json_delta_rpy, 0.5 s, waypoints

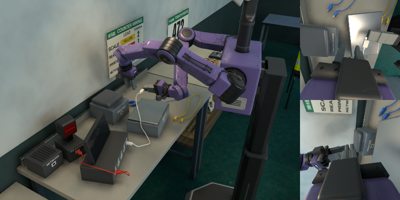R 514 18 213, 96 -23 -18, -22 -17 -96, 3. L 586 52 229, -12 -22 -97, -96 27 6, 32. Base. Camera 57 1349 992, 26 -81 -52, -95 -32 1

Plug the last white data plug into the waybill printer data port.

{"right": {"position": {"x": 27.0, "y": -27.4, "z": -16.9}, "rotation": {"roll": 2.8, "pitch": -4.2, "yaw": -5.3}, "grip": 0.00}, "left": {"position": {"x": -22.7, "y": -26.6, "z": 2.6}, "rotation": {"roll": -5.3, "pitch": 5.0, "yaw": -2.2}}, "base": {"forward": 0.1, "left": 0.0, "turn_left": 0.0}}
